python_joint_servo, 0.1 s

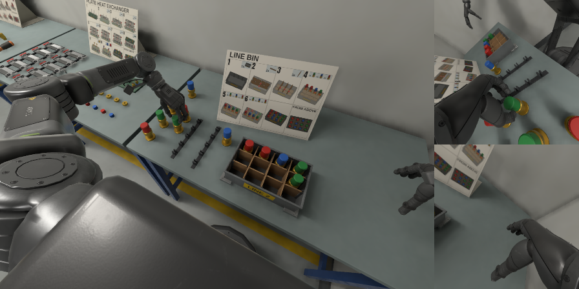R joints 63 79 -72 123 -127 60 -128, 425 -331 1026, 0 0 -100, 100 1 0, 96, tips 15 -12 123, 21 106 124, 4 106 125, -13 107 122, -28 104 102. L joints 57 67 -69 71 119 -79 -97, 414 423 939, 0 0 -100, 0 100 0, 41, tips 15 -19 124, 23 -75 125, 6 -75 125, -10 -41 66, -21 -39 59. Torso joints 397. Base. Head 28 56. Camera 54 34 1477, 49 26 -83, 47 -88 0
right.servo_j([1.104, 1.370, -1.254, 2.138, -2.213, 1.051, -2.241])
right.gripper.move(0.096)
right.move_thumb(0.015, -0.012, 0.123)
right.move_index(0.021, 0.106, 0.124)
right.move_middle(0.004, 0.106, 0.125)
right.move_ring(-0.013, 0.107, 0.122)
right.move_little(-0.028, 0.104, 0.102)
left.servo_j([0.993, 1.175, -1.199, 1.234, 2.085, -1.371, -1.686])
left.gripper.move(0.041)
left.move_thumb(0.015, -0.019, 0.124)
left.move_index(0.023, -0.075, 0.125)
left.move_middle(0.006, -0.075, 0.125)
left.move_ring(-0.010, -0.041, 0.066)
left.move_little(-0.021, -0.039, 0.059)
torso.move(0.397)
base.move(0.000, 0.000, 0.000)
head.move(0.488, 0.976)

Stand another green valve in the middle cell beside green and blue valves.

left.servo_j([0.974, 1.165, -1.200, 1.220, 2.083, -1.355, -1.704])
left.move_thumb(0.016, -0.018, 0.124)
left.move_ring(-0.010, -0.040, 0.066)
left.move_little(-0.022, -0.039, 0.058)
